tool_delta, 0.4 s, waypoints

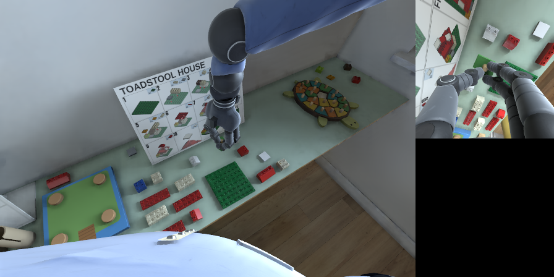R 42 525 360, 0 100 0, 77 0 -64, 0, tips 0 -13 177, 15 13 179, -15 6 176. Base. Camera 612, 0 82 58, 100 0 0

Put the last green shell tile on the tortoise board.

R644567493500500528500t500506497i500491497m500500500 B500500500
